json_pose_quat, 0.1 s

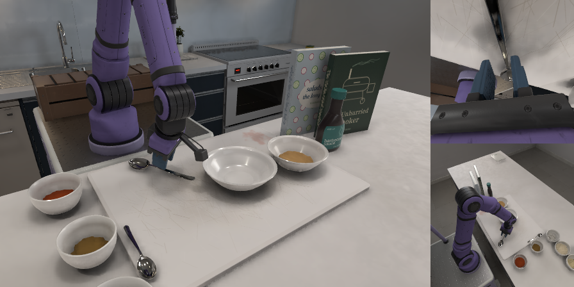R 589 -53 58, -36 -3 -93, 56 -81 -19, 26. Camera 1209 -325 452, -72 51 -46, 57 82 2
{"arm": {"position": [0.589, -0.053, 0.058], "rotation": [0.041, -0.933, -0.307, 0.182], "gripper": 0.026}}

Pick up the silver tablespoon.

{"arm": {"position": [0.588, -0.053, 0.045], "rotation": [0.056, -0.931, -0.309, 0.186], "gripper": 0.022}}
